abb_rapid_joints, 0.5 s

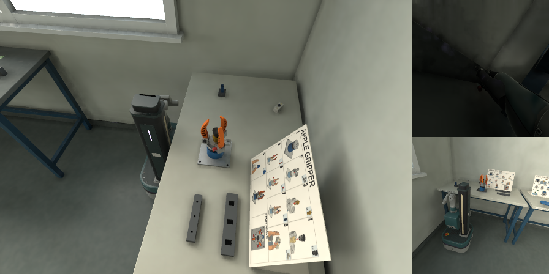R joints -19 43 2 62 -84 -31 151, 377 -653 -3, 49 -44 -75, 49 -57 66, 0, tips 64 96 80, 23 81 105, 5 84 112, -13 78 106, -32 69 91. Torso joints 15. Base. Camera -793 -380 1653, 60 9 -79, 14 -99 -1
MoveAbsJ [-19.0,43.1,1.6,62.2,-83.6,-30.9,150.6], vmax, fine, tool0;
g_MoveTo 0.0;
Set_thumb [64.1,95.9,79.8];
Set_index [22.8,80.5,104.7];
Set_middle [5.0,84.3,111.5];
Set_ring [-13.2,78.2,106.2];
Set_little [-31.7,68.6,90.8];
Set_torso [15.2];
Set_base [0.0,0.0,0.0];

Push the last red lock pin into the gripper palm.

MoveAbsJ [-16.6,43.8,0.7,59.6,-84.4,-29.9,151.5], vmax, fine, tool0;
Set_thumb [64.2,95.8,79.8];
Set_index [22.6,80.1,104.4];
Set_middle [5.0,84.2,111.5];
Set_ring [-13.2,78.0,106.1];
Set_little [-31.6,69.2,91.3];
